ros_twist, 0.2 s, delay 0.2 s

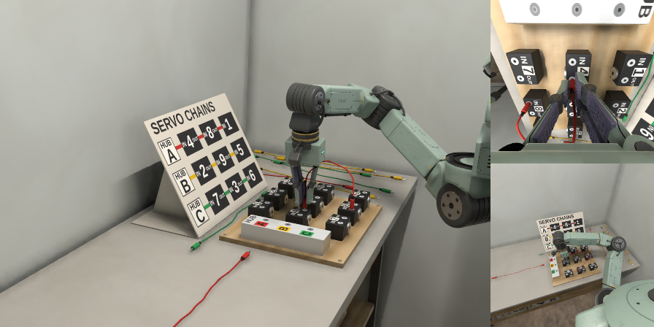R 591 133 91, -2 -12 -99, 100 0 -2, 9. Base. Camera 175 1448 604, 38 -87 -30, -91 -41 3

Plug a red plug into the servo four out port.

twist: {linear: {x: -0.003, y: 0.004, z: -0.025}, angular: {x: 0.00, y: 0.00, z: 0.00}}
gripper: {position: 0.005}
cmd_vel: {linear: {x: 0.000, y: 0.000}, angular: {z: 0.00}}
